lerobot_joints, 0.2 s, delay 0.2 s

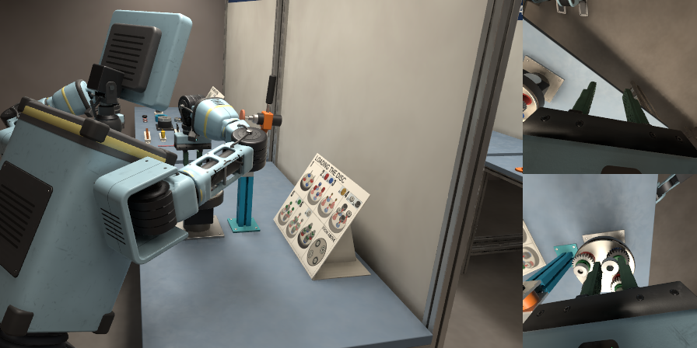R joints 129 1 -81 83 -80 101 -158, 456 68 243, 0 0 -100, -88 47 0, 29. L joints 129 81 -76 116 -77 111 -150, 388 425 255, 1 -1 -100, 13 99 -1, 48. Torso joints 393. Base. Camera -477 -1002 719, 73 61 -32, 65 -75 6
{"right_j1.pos": 128.6, "right_j2.pos": 0.9, "right_j3.pos": -80.8, "right_j4.pos": 82.7, "right_j5.pos": -80.5, "right_j6.pos": 100.6, "right_j7.pos": -158.1, "right_grip.pos": 26, "left_j1.pos": 129.0, "left_j2.pos": 81.1, "left_j3.pos": -76.4, "left_j4.pos": 116.1, "left_j5.pos": -76.9, "left_j6.pos": 110.6, "left_j7.pos": -149.7, "left_grip.pos": 44, "t1.pos": 393.1, "forward.pos": 0.0, "left.pos": 0.0, "turn_left.pos": 0.0}

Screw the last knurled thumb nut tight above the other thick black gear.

{"right_j1.pos": 128.7, "right_j2.pos": -3.9, "right_j3.pos": -81.1, "right_j4.pos": 77.9, "right_j5.pos": -81.2, "right_j6.pos": 100.0, "right_j7.pos": -158.2, "right_grip.pos": 0, "left_j1.pos": 128.9, "left_j2.pos": 81.1, "left_j3.pos": -76.4, "left_j4.pos": 116.1, "left_j5.pos": -76.9, "left_j6.pos": 110.6, "left_j7.pos": -149.7, "left_grip.pos": 44, "t1.pos": 392.9, "forward.pos": 0.0, "left.pos": 0.1, "turn_left.pos": 0.0}
